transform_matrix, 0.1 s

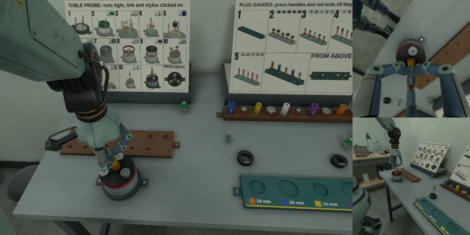R 330 59 1012, 0 0 -100, 99 17 0, 10, tips 0 -13 131, 12 6 132, -12 6 133. Base. Camera 27 -127 1467, 69 6 -72, 6 -100 -2
matrix: -0.166 0.986 0.000 0.330 0.986 0.166 -0.002 0.059 -0.002 0.000 -1.000 1.012; gripper: 0.010; thumb: 0.000 -0.013 0.131; index: 0.012 0.006 0.132; middle: -0.012 0.006 0.133
base: 0.000 0.000 0.000

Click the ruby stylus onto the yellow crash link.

matrix: -0.166 0.986 0.000 0.330 0.986 0.166 -0.002 0.059 -0.002 0.000 -1.000 1.006; gripper: 0.000; thumb: 0.000 -0.004 0.125; index: -0.004 0.000 0.121; middle: 0.005 -0.003 0.118
